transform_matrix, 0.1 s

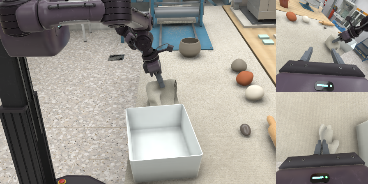R 509 57 98, 33 1 -94, 5 -100 1, 4. L 443 279 161, 62 -69 -37, -57 -72 38, 65. Camera 516 -1153 721, -8 88 -48, 100 7 -5
right matrix: 0.943 0.054 0.327 0.509 0.055 -0.998 0.005 0.057 0.327 0.013 -0.945 0.098; gripper: 0.004
left matrix: 0.531 -0.574 0.623 0.443 0.027 -0.724 -0.689 0.279 0.847 0.383 -0.369 0.161; gripper: 0.065

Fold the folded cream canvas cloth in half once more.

right matrix: 0.933 0.053 0.356 0.510 0.056 -0.998 0.001 0.041 0.355 0.019 -0.935 0.116; gripper: 0.002
left matrix: 0.532 -0.573 0.623 0.443 0.027 -0.724 -0.689 0.279 0.847 0.383 -0.370 0.161
